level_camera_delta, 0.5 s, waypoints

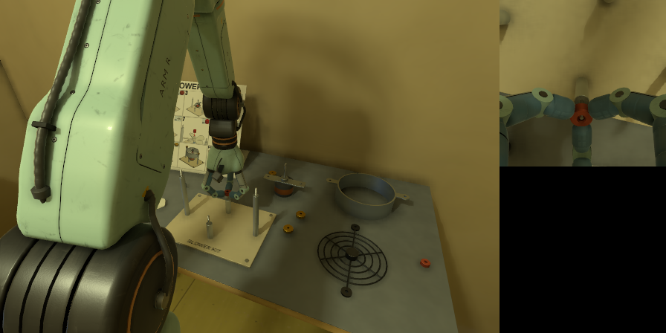R -60 460 596, 0 100 -1, -80 0 60, 15, tips 0 -17 132, 13 6 132, -13 7 132. Base. Camera 526, 0 53 85, 100 0 0

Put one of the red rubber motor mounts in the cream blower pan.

R500512500500500500485t500503498i497498498m504498497 B500500500
